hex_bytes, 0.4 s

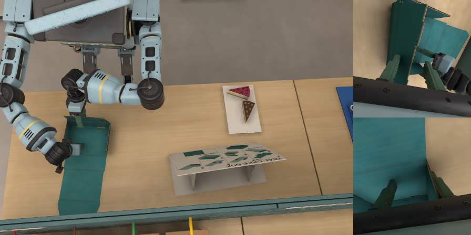R -403 1333 389, 0 90 43, -100 -1 1, 69. L -349 1221 471, -1 90 -44, -3 -44 -90, 51. Base. Camera 2090, 5 93 37, 100 -5 0

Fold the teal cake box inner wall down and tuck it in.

8008008008008008005DC7F281E8128008008008AB800800800
